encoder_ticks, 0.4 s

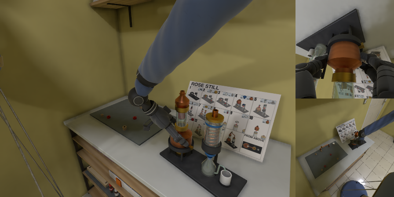R joints 64 60 -111 116 -51 -69 86, 610 -464 118, 50 -41 -76, 64 77 1, 86, tips 0 -57 177, 15 52 178, -15 52 178. Torso joints 930. Base. Camera 102 -747 535, 68 62 -38, 65 -75 -5
2781,2732,787,3366,1473,1258,3026,86,0,-57,177,15,52,178,-15,52,178,930,0,0,2048

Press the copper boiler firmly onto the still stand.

2781,2734,790,3370,1465,1259,3029,71,0,-35,174,15,36,176,-15,35,176,930,0,0,2048
